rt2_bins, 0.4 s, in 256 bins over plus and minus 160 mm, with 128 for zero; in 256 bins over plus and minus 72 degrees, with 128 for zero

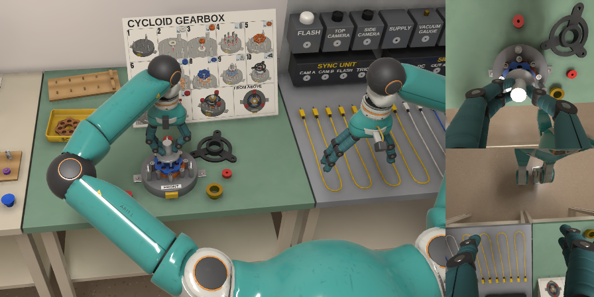R 346 -136 205, 0 0 -100, 0 100 0, 126, tips 0 -75 146, 12 74 147, -12 74 147. L 516 277 111, 0 0 -100, -10 -99 0, 13, tips 0 16 144, 12 -15 146, -12 -12 146. Base. Camera -420 301 1081, 68 -12 -72, -13 -99 4

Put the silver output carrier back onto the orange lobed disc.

0 128 128 128 128 128 128 0 128 128 128 128 128 128 128 128 128 129 127 125 130 126 140 255 128 128 128 128 128 128 128 128 128 128 128 128
